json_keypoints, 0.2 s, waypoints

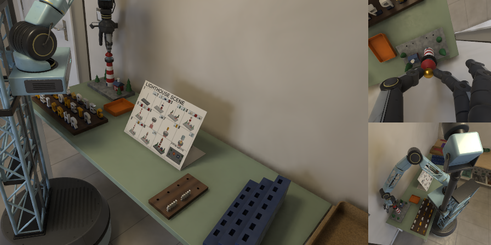R 362 601 283, 0 0 -100, -15 99 0, 20, tips 0 -25 176, 30 94 176, 0 18 178, -30 95 176. Base. Camera 331 -1312 951, 24 81 -54, 97 -24 8
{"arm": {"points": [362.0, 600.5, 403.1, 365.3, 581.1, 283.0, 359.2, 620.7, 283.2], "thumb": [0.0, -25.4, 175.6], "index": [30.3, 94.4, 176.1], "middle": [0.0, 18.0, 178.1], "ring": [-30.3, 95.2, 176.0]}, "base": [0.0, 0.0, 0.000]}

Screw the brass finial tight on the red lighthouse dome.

{"arm": {"points": [360.5, 600.3, 402.8, 371.6, 583.2, 282.8, 349.7, 618.2, 282.9], "thumb": [0.0, -25.7, 175.5], "index": [30.3, 94.2, 176.2], "middle": [0.0, 18.6, 177.9], "ring": [-30.3, 94.9, 176.1]}, "base": [0.0, 0.1, 0.000]}
